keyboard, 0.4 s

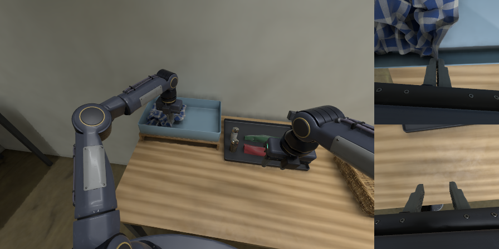R 274 463 283, 2 98 17, 99 0 -17, 46. L -79 563 587, 0 100 0, 96 0 -28, 2. Base. Head 8 45. Camera 725, 0 71 71, 100 0 0

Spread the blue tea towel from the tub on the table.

L> d2 r47 s12 i1 q1 x2
